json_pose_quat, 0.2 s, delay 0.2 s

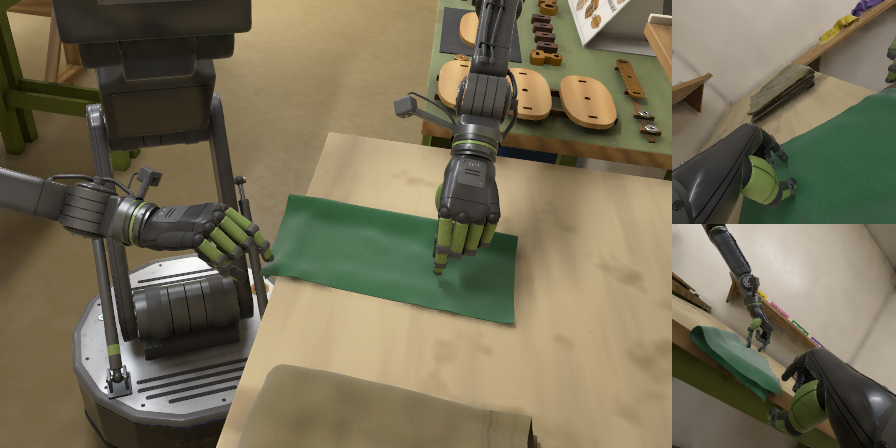R 428 60 804, 42 64 -64, 35 54 77, 27, tips 15 18 124, 15 76 125, 6 44 75, -10 40 66, -21 39 60. L 501 298 823, 17 -18 -97, -87 43 -24, 14, tips 14 -27 125, 15 -67 125, 6 -44 74, -10 -40 66, -21 -39 60. Base. Camera 1055 -70 1383, -73 29 -62, 32 95 6
{"right": {"position": [0.428, 0.060, 0.804], "rotation": [0.122, 0.258, 0.868, 0.407], "gripper": 0.027, "thumb": [0.015, 0.018, 0.124], "index": [0.015, 0.076, 0.125], "middle": [0.006, 0.044, 0.075], "ring": [-0.010, 0.040, 0.066], "little": [-0.021, 0.039, 0.060]}, "left": {"position": [0.501, 0.298, 0.823], "rotation": [0.026, -0.519, 0.845, -0.125], "gripper": 0.014, "thumb": [0.014, -0.027, 0.125], "index": [0.015, -0.067, 0.125], "middle": [0.006, -0.044, 0.074], "ring": [-0.010, -0.040, 0.066], "little": [-0.021, -0.039, 0.060]}, "base": [0.000, 0.000, 0.000]}

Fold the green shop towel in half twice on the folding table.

{"right": {"position": [0.447, 0.073, 0.807], "thumb": [0.015, 0.017, 0.124], "ring": [-0.010, 0.040, 0.065]}, "left": {"position": [0.502, 0.298, 0.838], "rotation": [0.027, -0.519, 0.845, -0.126], "gripper": 0.013, "thumb": [0.015, -0.027, 0.125]}}
